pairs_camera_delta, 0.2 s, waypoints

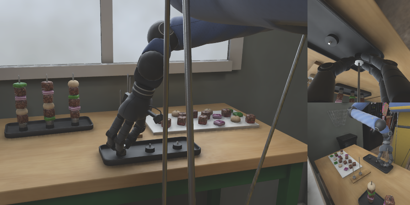R -90 125 973, -33 84 44, -57 20 -80, 15, tips 0 -20 176, 15 15 177, -15 20 178. Camera 414, 2 -97 -26

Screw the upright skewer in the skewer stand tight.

position x=-3 y=+0 z=-1 rotation rx=+0.1 ry=+14.1 rz=+3.7 grip=-14 thumb thumb_x=+0 thumb_y=+24 thumb_z=-11 index index_x=+0 index_y=-14 index_z=-6 middle middle_x=+0 middle_y=-19 middle_z=-7
